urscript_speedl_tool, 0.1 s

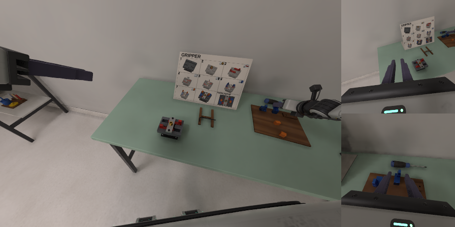R 645 462 481, 28 63 73, 93 0 -36, 48. L -233 154 281, 35 58 73, 90 0 -43, 19. Base. Head -7 48. Camera 531, 0 74 67, 100 0 0

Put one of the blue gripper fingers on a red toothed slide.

speedl(in_tool([-0.007, -0.004, 0.007, 0.00, 0.00, 0.00]), a=5) # right
rq_move(159) # right
speedl(in_tool([0.000, 0.000, 0.000, 0.00, 0.00, 0.00]), a=5) # left
rq_move(217) # left
set_base([0.000, 0.000, 0.00])
set_head([0.00, 0.00])
